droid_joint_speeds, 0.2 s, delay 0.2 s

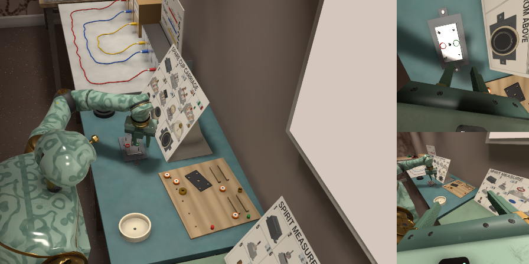R joints 43 48 71 143 -98 133 -40, 261 -312 325, 68 70 -22, 73 -63 24, 110. L joints 81 73 -57 116 -150 133 53, 462 400 82, 7 15 -99, 89 -45 0, 38. Torso joints 225. Base. Camera 87 -950 1347, 31 69 -65, 94 -34 8

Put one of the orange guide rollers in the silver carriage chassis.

[0.00, 0.00, 0.00, 0.00, 0.00, 0.00, 0.00, 0.00, 0.01, -0.06, -0.05, 0.16, 0.00, -0.21, -0.38, 0.65, 0.000, 0.000, 0.000, 0.00]
